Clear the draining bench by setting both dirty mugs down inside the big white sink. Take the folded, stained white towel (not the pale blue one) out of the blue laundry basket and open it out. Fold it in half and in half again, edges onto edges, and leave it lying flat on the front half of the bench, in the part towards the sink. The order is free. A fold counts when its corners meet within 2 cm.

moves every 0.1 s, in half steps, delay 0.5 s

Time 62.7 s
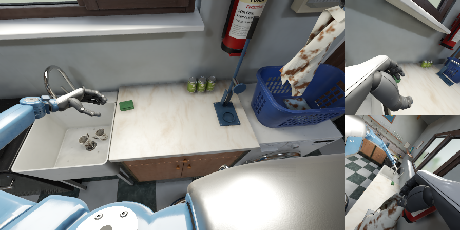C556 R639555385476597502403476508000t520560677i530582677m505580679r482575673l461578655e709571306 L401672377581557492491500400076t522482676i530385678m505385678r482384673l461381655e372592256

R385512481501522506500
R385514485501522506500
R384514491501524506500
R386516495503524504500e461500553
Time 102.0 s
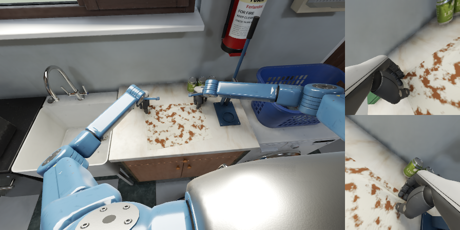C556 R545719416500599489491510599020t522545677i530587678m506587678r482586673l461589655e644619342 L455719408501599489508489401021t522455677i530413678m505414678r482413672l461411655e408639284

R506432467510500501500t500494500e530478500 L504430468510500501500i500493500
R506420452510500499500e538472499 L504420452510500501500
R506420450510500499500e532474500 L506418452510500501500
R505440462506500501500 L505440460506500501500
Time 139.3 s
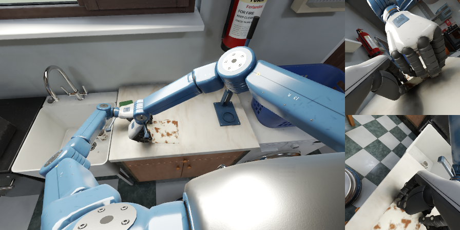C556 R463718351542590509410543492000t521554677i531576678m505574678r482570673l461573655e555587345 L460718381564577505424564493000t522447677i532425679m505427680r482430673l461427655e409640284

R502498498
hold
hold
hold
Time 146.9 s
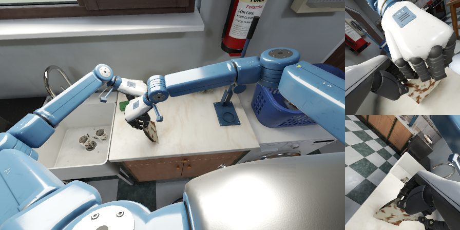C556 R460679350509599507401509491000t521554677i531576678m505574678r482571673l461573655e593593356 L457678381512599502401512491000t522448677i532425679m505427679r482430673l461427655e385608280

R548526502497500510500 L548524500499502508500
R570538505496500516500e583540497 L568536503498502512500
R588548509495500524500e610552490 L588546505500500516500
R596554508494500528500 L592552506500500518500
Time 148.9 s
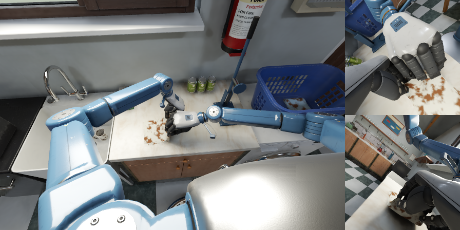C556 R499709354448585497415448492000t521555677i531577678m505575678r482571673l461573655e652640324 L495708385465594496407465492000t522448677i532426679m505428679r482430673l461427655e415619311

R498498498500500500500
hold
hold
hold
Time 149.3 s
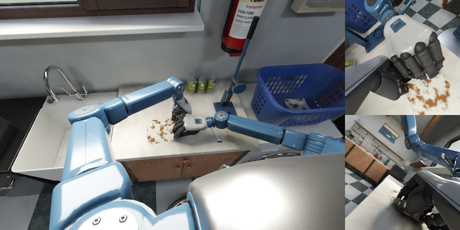C556 R509718355436577495424436493000t521555677i531577678m505575678r482571673l461573655e655653307 L506717386456590495410456492000t522448677i532426679m505428679r482430673l461427655e426623317

R510498497 L510498497
R518496498 L518496498
R530496500 L530496500
R536496501 L534496500
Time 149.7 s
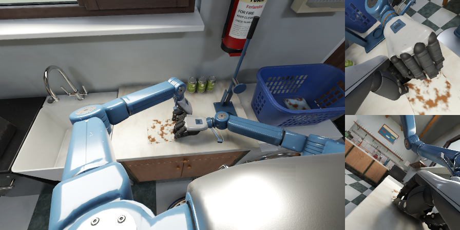C556 R509719355436576495424435494000t521555677i531577678m505575678r482571673l461573655e655655305 L506717386456590496411456492000t522448677i532426679m505428679r482430673l461427655e427623318

R534498502 L534496500
R524496501 L526496499
R512496500 L514496500
R504498499
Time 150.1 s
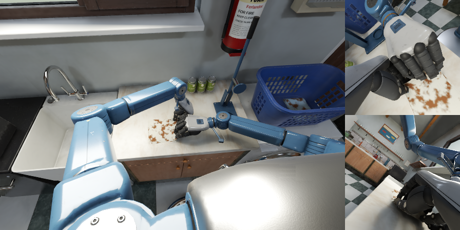C556 R511719355436577495424436494000t521555677i531577678m505575678r482571673l461573655e656654305 L508717386457590496410456492000t522448677i532426679m505428679r482430673l461427655e429623318

hold
hold
hold
R492490497500500502500 L492490497502500502500
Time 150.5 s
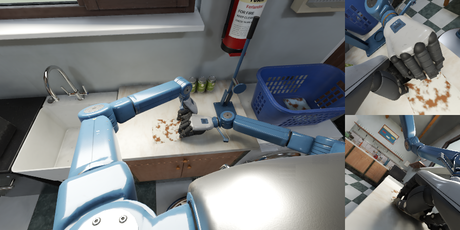C556 R517718355436576495424435494000t521555677i531577678m505575678r482571673l461573655e660654303 L514717386456590496411456492000t522448677i532426679m505428679r482430673l461427655e433624320

R482480496499500504500e489500511 L482480496501500504500
R465464493499500506500e482500514 L464464495499500508500
R450450494501500510500e474504515 L448450493498500512500
R437436492500500512500 L438436494498500516500
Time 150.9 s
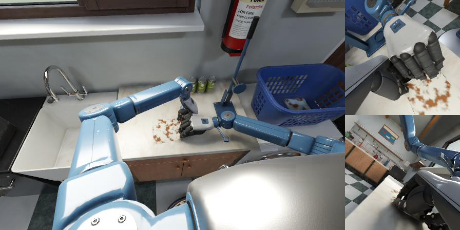C556 R517718355436576495424436494000t521555677i531577678m505575678r482571673l461573655e660654303 L515717386456590496410456492000t522448677i532426679m505428679r482430673l461427655e433624321

R432430493500500514500 L433432491498500518500e472452511
R429428491498500516500 L430428493497500520500
R431428491498500516500 L429428491495500520500
R431428491498500516500 L431428491495498520500
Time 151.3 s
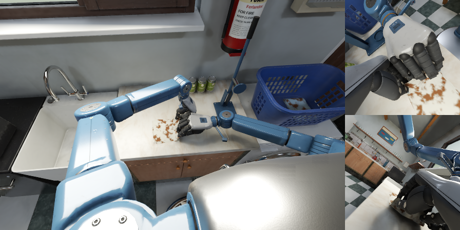C556 R513713355433574494426433494000t521555677i531577678m505575678r482571673l461573655e659653304 L510712386453588496412453492000t522448677i532426679m505428679r482430673l461427655e431622320

R432428493500500516500e452512514 L428428493497498522500
R431430491500500516500 L430428493497500522500
R429434491500502516500 L430432493497500522500
R429446491498502518500 L428444493497500524500
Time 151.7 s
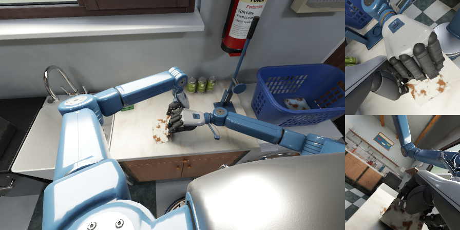C556 R498699354427567493433426494000t521555677i531577678m505575678r482571673l461573655e653655306 L496699385443582496418443493000t522448677i532426679m505428679r482430673l461427655e423613321

R429460491500500518500e423530488 L426460492497498526500
R430476493499500520500e416532481 L428476493494498528500
R430484493499502520500e411534474 L430486493494500528500
R434492493497502520500e407534468 L432492493496500528500
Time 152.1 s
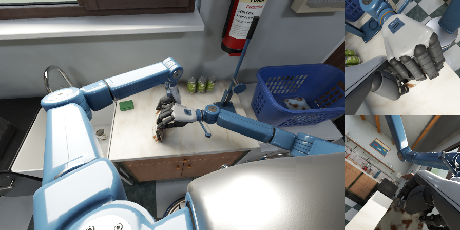C556 R484685353420560493441420495000t521555677i531577678m505575678r482571673l461573655e644657308 L481684383433574495426433493000t522448677i532426679m505428679r482430673l461427655e416605320

R439492492497502520500e411526470 L439492492499500526500
R453494492498502514500e428516479 L453494492499500522500
R469496492501502510500e449510485 L470494496498500516500
R486496496e472504496 L488496498
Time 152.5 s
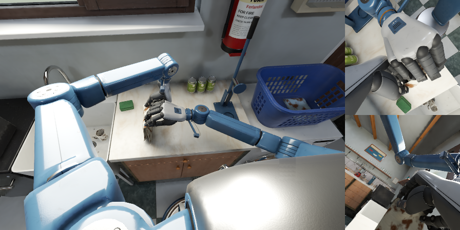C556 R468678351413549492451413495000t521555677i531577679m505575678r482571673l461573655e630663306 L466677382422562493438422495000t522448677i532426679m505428679r482430673l461427655e412599319

Re486500500
hold
hold
L501498496
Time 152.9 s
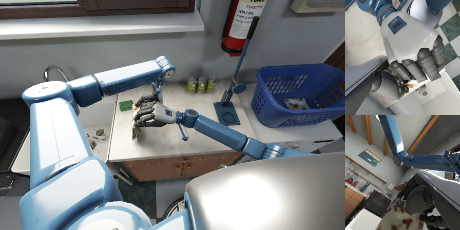C556 R456676350408539492461408497000t521555677i531577679m505575678r482571673l461573655e614668300 L453675381413549493451413496000t522449677i532426679m505428679r482430673l461427655e410596319

hold
hold
hold
hold
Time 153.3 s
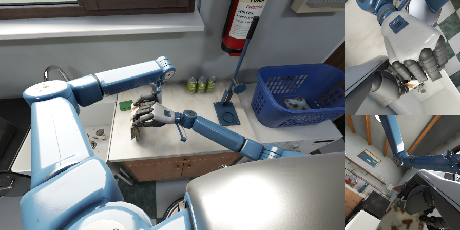C556 R455676350408537493463407497000t521555677i531577679m505575678r482571673l461573655e611669299 L452675381412547492453412496000t522449677i532426679m505428679r482430673l461427655e411596319

hold
hold
hold
hold
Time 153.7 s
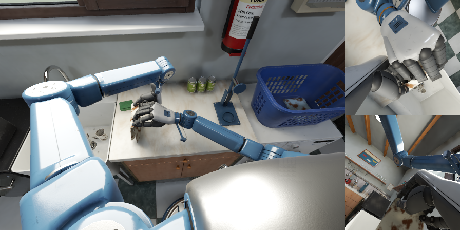C556 R454676350408537493463407497000t521555677i531577679m505575678r482571673l461573655e611669299 L452675381412547492453412496000t522449677i532426679m505428678r482430673l461427655e410596319

hold
hold
hold
hold
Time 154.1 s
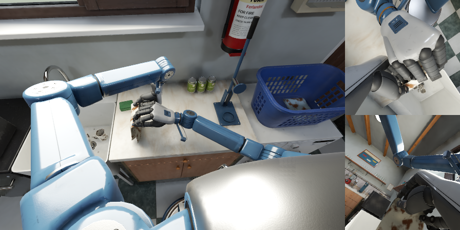C556 R455676350408537493463407497000t521555677i531577679m505575678r482571673l461573655e611669299 L452675381412547492453412496000t522449677i532426679m505428678r482430673l461427655e411596319

R512506498 L512504498
R522514499 L522512499
R536524501 L534522498
R542526501 L540526501
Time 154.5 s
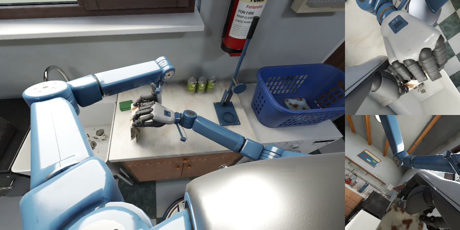C556 R455676350408537493463407497000t521555677i531577679m505575678r482571673l461573655e611669299 L452675381412547492453412496000t522449677i532426679m505428678r482430673l461427655e411596319

R548536502 L548534500e539518523
R550542501 L552540501
R556550501498498498500e527500497 L556548501500502498500
R560556502499498496500e530496500 L562556502501502494500
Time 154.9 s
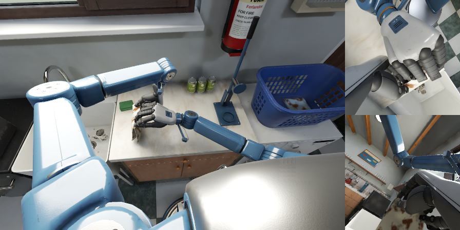C556 R457678350408538493463407497000t521555677i531577679m505575678r482571673l461573655e613669298 L454677381412547492453412496000t522449677i532426679m505428678r482430673l461427655e412597320

R564560506501500492500 L564558502503500490500
R562560502502500488500e529500492 L564558502504500486500
R558554502502500482500e531498494 L556552501503500478500
R552548501501498476500e538492505 L550548501504502470500
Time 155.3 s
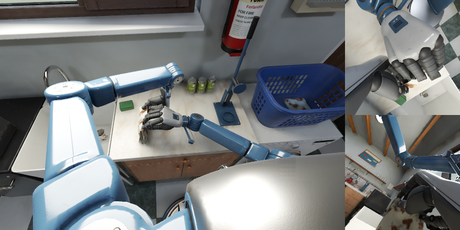C556 R466685351408537493463407497000t521555677i531577679m505575678r482571673l461573655e617671294 L462683382412547492453412496000t522449677i532426679m505428678r482430673l461427655e419600324

R548544504501500474500e544484520 L544542500504502466500
R544542504501500474500 L542544500504500466500
R546544502503500474500 L542542501504500466500
R546542502503498474500 L542544501504500466500
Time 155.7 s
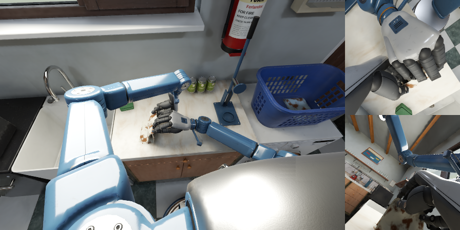C556 R479699352410543493457410496000t521555677i531577679m505575678r482571673l461573655e624671292 L477697383416553492447415495000t522448677i532426679m505428679r482430673l461427655e428608327

R546542502503500474500 L542542503504500466500
R542538501501500476500 L538540501504500468500
R532530500500500482500 L528530500503500476500
R520518501502500488500e511482522 L518518498502500482500
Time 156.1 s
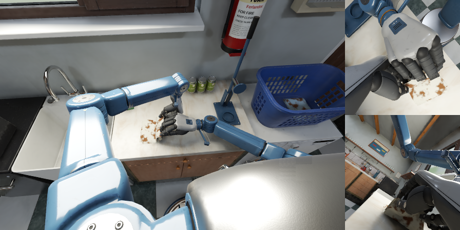C556 R489709353419558493442419496000t521555677i531577678m505575679r482571673l461573655e634669294 L487708384429570493430429494000t522448677i532426679m505428679r482430673l461427655e428614323

R510508497e504490515 L508508499
hold
hold
R500498498
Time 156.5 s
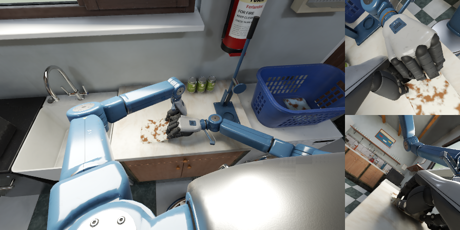C556 R499719354430572494429430494000t521555677i531577678m505575679r482571673l461573655e643664298 L496717384445584495417445493000t522448677i532426679m505428679r482430673l461427655e426620319

hold
R500496498t504536484i497481492m502489494r500501500l500501501 L500496498t504462484i496520491m502510494r500498500l500498500
R498492498t502518492i498493496m501499497r500508500l499508501 L498494498t502479492i497507496m501500497r499491500l499492501
R496488497t501498498i499506499m500509499r501510499l500511500 L496490497t500500498i498488501m500488500r500484500l500486500
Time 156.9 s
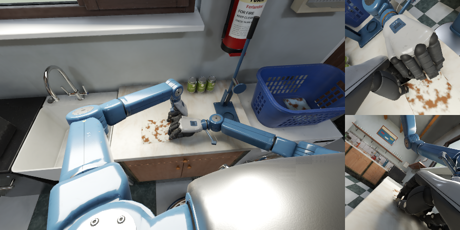C556 R501721354433574495426433494000t521555677i531577678m505575679r482571673l461573655e645662300 L498719385450586495414450493000t522448677i532425679m505428679r482430673l461427655e425622317

R496488497t500490500i501510500m500512500r500515500l500514500 L496488497t500508500i499487500m500486500r501488500l500485500
R498490498t500498501i501501500m500501500r500503500l501503500 L498488498t500500501i500500499m500499500r500499500l501499499
Rt500497501i500501500m500500501r500502500l500502500 Lt500501501i500502499m500501500r500501500l500501500
Rt500497500i500503500m500502500r500503500l500504500 Lt500502500i500499499m500498499r500497500l500498500
Rt500492500i500508500m500508500r500508500l500508500 Lt500508500i500493500m500492500r500492500l500492500
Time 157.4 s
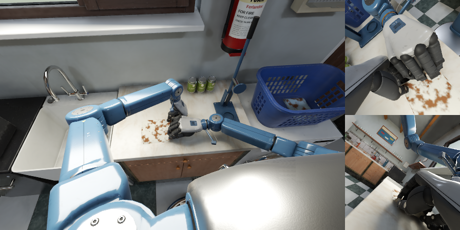C556 R501720354433574495426433494001t521555677i529578678m506576678r482574673l460576655e646662300 L498719385450586496414450493001t522447677i531424679m506426678r482427673l460424655e425622317

Lt500508500i500493500m500493500r500493500l500493500
Rm500503500
Lr500498500
hold
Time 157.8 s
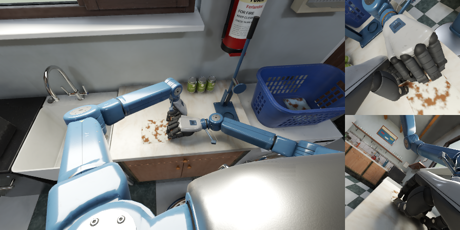C556 R500719354433574495426433494011t521551676i530582678m506583678r482583672l461585655e646661301 L497718385450587496414450493009t522448677i530418678m506419678r482418673l461415655e424621316

R506496499t500498500i500502500m500502500r500502500l500502500 L506496499t500502500i500498500m500498500r500498500l500497500
R516494498 L514494500r500498500
R531490498 L524492501m500498500
R538488499500498498500 L532490502
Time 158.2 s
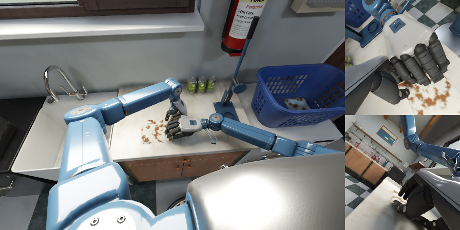C556 R500719354433574495426433494026t521543676i530590678m506590678r482591672l461593655e646661301 L497718385450587495414450493026t521457677i530410678m506410678r482410673l461407655e424622317

R537480497501498492500 L534486502501500496500
R531472496502500484500 L532480504501500490500
R521462493501500478500e547436561 L522476505502500484500
R515456492502500472500 L514470504503500476500e479496489
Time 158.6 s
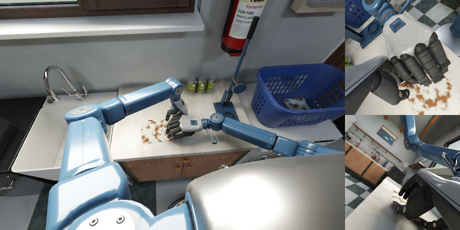C556 R502718354433574495426433494029t521541676i530592678m506592678r482593672l461595655e647661300 L498717385450587495414450493029t521459677i530408678m506408678r482407673l461404655e425622317

R513460492501498474500 L507466505504500472500
R509470493503498480500 L505466507502500472500
R507484495 L505472505501500476500
R503490496501500496500 L504480503500498484500
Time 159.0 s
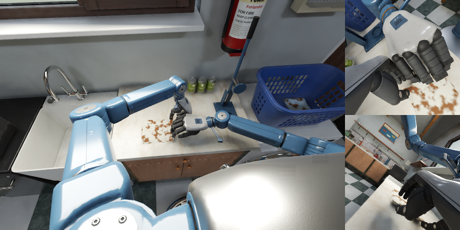C556 R509715353439579495421439493030t521541676i530592678m506592678r482593672l461595655e655657302 L505714386454589496412454492030t521459677i530408678m506408678r482407673l461404655e428622319

L504490501501498492500
hold
hold
L500498498500500500500
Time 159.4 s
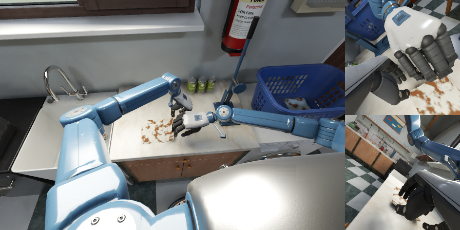C556 R512709353452588496412452493030t521541676i530592678m506592678r482593672l461595655e663641317 L508709388470595498405470492030t521459677i530408678m506408678r482407673l461404655e422621315

hold
L496496497t500502500i500498500m500499500r500499500l500499500
L488494498501500496500t500505500i500495500m500495500r500495500l500495500
L474490499501498490500t500507500i500493500m500493500r500493500l500493500
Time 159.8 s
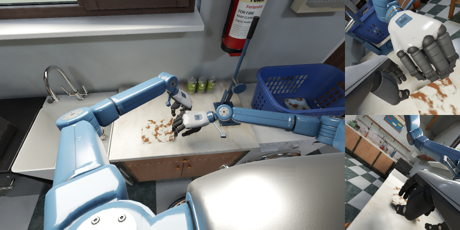C556 R513708352453588496412453493030t521541676i530592678m506592678r482593672l461595655e663638318 L509707388476597498403476491030t521459677i530408678m506408678r482407673l461404655e420622313

L450484499502496482500m500495500l500495500
L426480498503494474500
L407476500504492468500
L399476501505490464500
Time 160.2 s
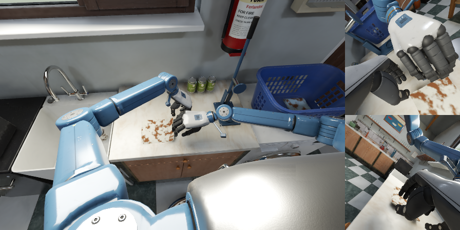C556 R513708352453588496412453493030t521541676i530592678m506592678r482593672l461595655e663639318 L509707388476597498403476492032t521460677i530407678m506407678r482406673l461403655e420622313

L395480500505490462500e443504426
R500498498 L396486496505490462500e453508427
L400492495507490463500e465514431
L402498491507490463500
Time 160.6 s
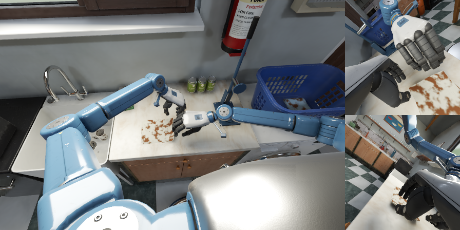C556 R513708352453588496412453493030t521541676i530592678m506592678r482593672l461595655e663639318 L498704389490599500401490488044t521466677i530401678m506401678r482400673l461397655e411622305

L405506490509488465500
L405510488509488465500
L409516484509488465500
L411518484511488465500e510536467
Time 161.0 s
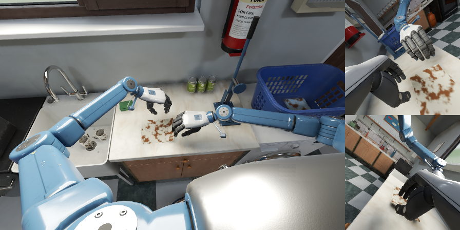C556 R512708352453588496412453493030t521541676i530592678m506592678r482593672l461595655e663639318 L479700389516599504403516482044t521466677i530401678m506401678r482400673l461397655e398622289

L414522483510488467500e517538478
L413522485510488467500e525540491
L416524483511490465500e540548505
L415522485511490465500e554552519
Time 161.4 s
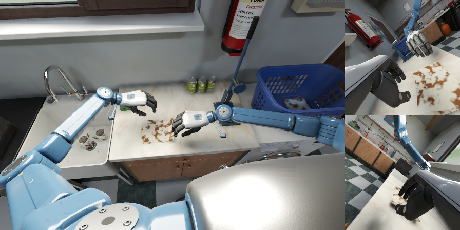C556 R512708352453588496412453493030t521541676i530592678m506592678r482593672l461595655e663639318 L460700388540591513412542477044t521466677i530401678m506401678r482400673l461397655e393627274

L421522484508490469500e562554534
L433520485506492472500e562538550
L455514488505494480500e547520555
L475508493504496488500e534506549
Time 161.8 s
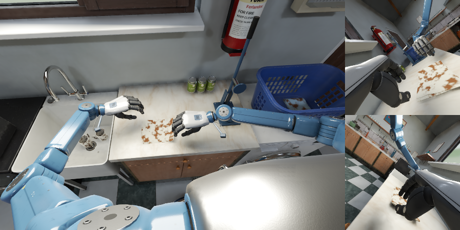C556 R512708352453588496412453493030t521541676i530592678m506592678r482593672l461595655e663639318 L443703385559577524427564475044t521466677i530401678m506401678r482400673l461397655e395634267

L491504495e520502533
hold
hold
L504496497
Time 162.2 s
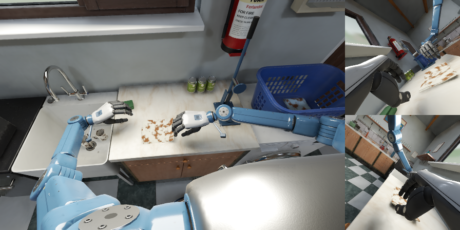C556 R512708352453588496412453493030t521541676i530592678m506592678r482593672l461595655e663639318 L427707383573560533445580476044t521466677i530401678m506401678r482400673l461397655e405644271

hold
R494498497
R482500496500500498500
R458502495501500494500
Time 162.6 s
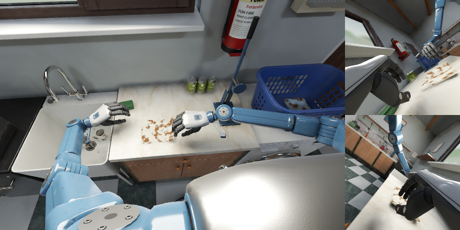C556 R512708352453588496412453493030t521541676i530592678m506592678r482593672l461595655e663639318 L425708383574557535448582476044t521466677i530401678m506401678r482400673l461397655e409645275

R430504493501500490500e432478560
R416508491502500488500
R422514492502500488500
R442520492501500492500
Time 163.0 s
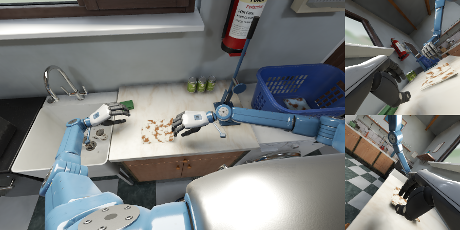C556 R512708352453588496412453493030t521541676i530592678m506592678r482593672l461595655e663639318 L425708383574558535448582476044t521466677i530401678m506401678r482400673l461397655e409645275

R466526496503500496500
R485530494502500498500 L505494495500500500500
R495530495e476518495
R499520496 L504494497
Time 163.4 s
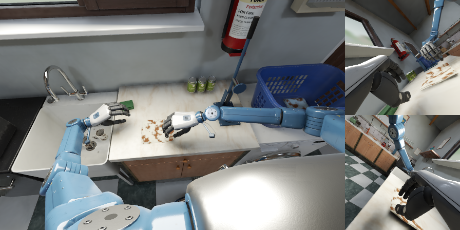C556 R500710352458591496409458492030t521541676i530592678m506592678r482593672l461595655e651635328 L425708383574558535448582476044t521466677i530401678m506401678r482400673l461397655e409645275

R500508498
R500500498
hold
hold
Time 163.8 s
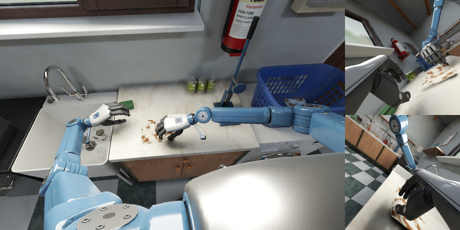C556 R491717351463593496408463492030t521541676i530592678m506592678r482593672l461595655e641636332 L425708383574558534448582476044t521466677i530401678m506401678r482400673l461397655e409645275

hold
hold
R504496499
hold
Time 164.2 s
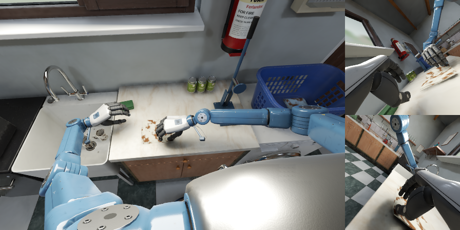C556 R490719351463593497408462492030t521541676i530592678m506592678r482593672l461595655e640638331 L425708383574557534448582476044t521466677i530401678m506401678r482400673l461397655e408645275

hold
hold
hold
hold
R502498498
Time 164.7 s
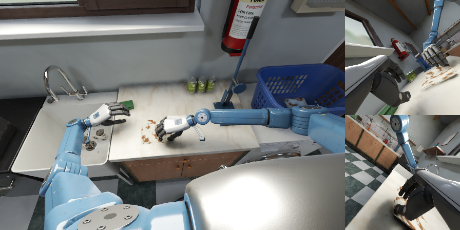C556 R491719351463593497408462492030t521541676i530592678m506592678r482593672l461595655e640638331 L425708383574557534448582476044t521466677i530401678m506401678r482400673l461397655e409645275

R502500498
hold
R503502496
hold
R504502497
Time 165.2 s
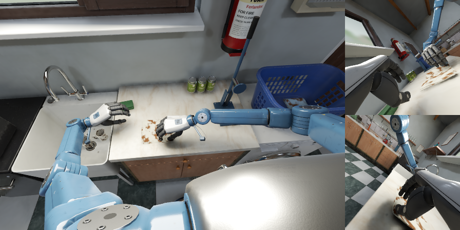C556 R491719351463593497408462492030t521541676i530592678m506592678r482593672l461595655e640638331 L425708383574557534448582476044t521466677i530401678m506401678r482400673l461397655e409645275

R506500499
R508502497
R510500497
R511500495
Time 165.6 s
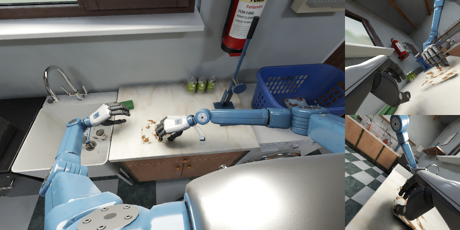C556 R491719351463593497408462492030t521541676i530592678m506592678r482593672l461595655e640638331 L425708383574557534448582476044t521466677i530401678m506401678r482400673l461397655e409645275

R508500497
hold
hold
hold
